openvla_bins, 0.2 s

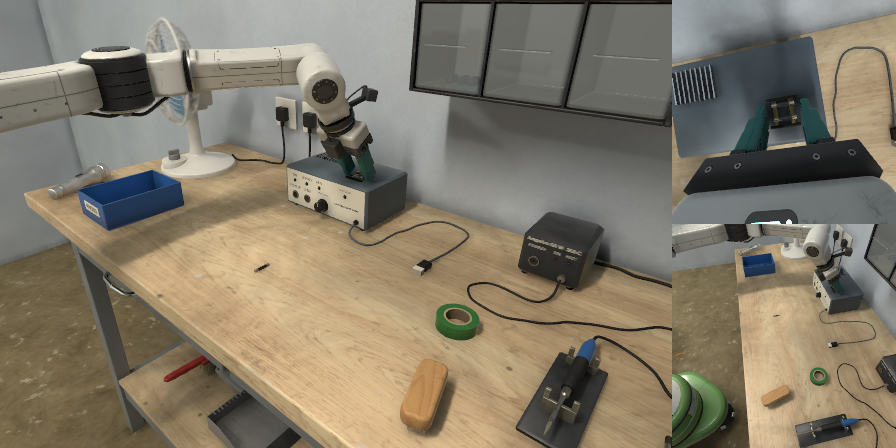R 48 -115 924, 33 60 73, 75 30 -59, 45. Camera 1312, 0 -89 -45

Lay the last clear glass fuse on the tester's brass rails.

126 123 124 128 128 128 123
